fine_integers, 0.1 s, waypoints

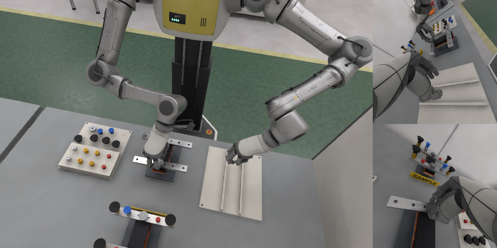R 606 0 102, 0 1 -100, 94 -34 -1, 20, tips 15 31 134, 25 68 135, 6 65 135, -11 46 60. L 540 295 134, 0 0 -100, -37 93 0, 40, tips 14 -23 134, 26 -79 135, 7 -79 135, -11 -43 71. Base. Camera 968 138 860, -59 -8 -80, -20 98 5
60582,34,10240,-25569,-18036,-44,1986,1534,3077,13369,2519,6821,13550,576,6543,13510,-1099,4647,5999,54001,29530,13423,-5985,30814,-3,3959,1405,-2296,13398,2602,-7873,13544,712,-7877,13513,-1100,-4321,7128,0,0,0

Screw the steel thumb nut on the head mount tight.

60481,376,10245,-28381,-13565,11,475,1628,4899,12889,2374,5798,13241,578,5758,13189,-1096,4633,6028,54051,29553,13386,-5985,30815,-10,4044,1390,-2209,13379,2602,-7878,13542,712,-7882,13510,-1099,-4320,7138,-1,-3,-3
